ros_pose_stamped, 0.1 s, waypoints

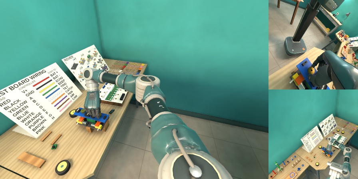R 530 -310 878, -1 0 -100, -66 75 0, 10, tips 14 29 124, 15 64 125, 7 44 72, -10 40 64, -22 40 57. Base. Head -53 37. Camera 107 -74 1382, 48 -64 -60, -80 -60 0
pose: {position: {x: 0.5297, y: -0.3102, z: 0.8775}, orientation: {x: 0.355, y: -0.935, z: 0.001, w: 0.003}}
gripper: {position: 0.0100}
thumb: {thumb_x: 0.0142, thumb_y: 0.0287, thumb_z: 0.1242}
index: {index_x: 0.0151, index_y: 0.0637, index_z: 0.1255}
middle: {middle_x: 0.0065, middle_y: 0.0438, middle_z: 0.0724}
ring: {ring_x: -0.0097, ring_y: 0.0401, ring_z: 0.0642}
little: {little_x: -0.0217, little_y: 0.0395, little_z: 0.0573}
base: {forward: 0.0000, left: 0.0000, turn_left: 0.000}
head: {pan: -0.931, tilt: 0.638}

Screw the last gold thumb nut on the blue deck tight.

pose: {position: {x: 0.5297, y: -0.3102, z: 0.8777}, orientation: {x: 0.133, y: -0.991, z: 0.002, w: 0.003}}
gripper: {position: 0.0000}
thumb: {thumb_x: 0.0169, thumb_y: 0.0487, thumb_z: 0.1174}
index: {index_x: 0.0179, index_y: 0.0446, index_z: 0.1178}
middle: {middle_x: 0.0065, middle_y: 0.0438, middle_z: 0.0695}
ring: {ring_x: -0.0098, ring_y: 0.0401, ring_z: 0.0613}
little: {little_x: -0.0210, little_y: 0.0395, little_z: 0.0562}
base: {forward: 0.0001, left: 0.0004, turn_left: 0.001}
head: {pan: -0.928, tilt: 0.639}
